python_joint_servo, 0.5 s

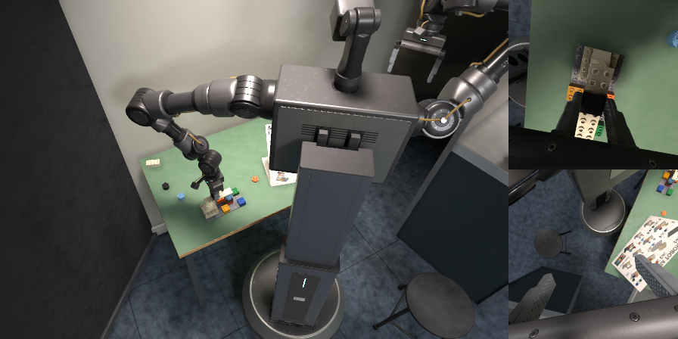R joints 144 42 -88 136 -72 66 -143, 267 -217 1426, -21 6 -98, 30 95 0, 110. L joints 22 75 -105 123 -10 -46 51, 110 415 852, 0 0 -100, 77 63 0, 31. Torso joints 929. Base. Camera -716 118 2022, 64 10 -76, 16 -99 1
right.servo_j([2.513, 0.730, -1.540, 2.380, -1.255, 1.150, -2.503])
right.gripper.move(0.110)
left.servo_j([0.382, 1.313, -1.841, 2.143, -0.177, -0.807, 0.884])
left.gripper.move(0.031)
torso.move(0.929)
base.move(0.000, 0.000, 0.000)

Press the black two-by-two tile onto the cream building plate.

right.servo_j([2.513, 0.730, -1.539, 2.380, -1.254, 1.150, -2.502])
left.servo_j([0.380, 1.311, -1.840, 2.131, -0.172, -0.797, 0.880])
left.gripper.move(0.000)
